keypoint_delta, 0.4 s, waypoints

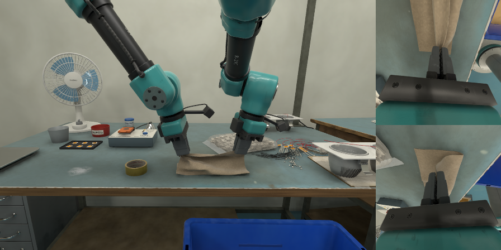R 161 209 559, -20 98 10, 25 15 -96, 2. L -14 205 543, 26 96 12, -13 16 -98, 3. Camera 277, 0 23 97, 100 -1 0

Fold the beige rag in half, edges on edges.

R498505512503503486501500495 L500505512499501486500501495
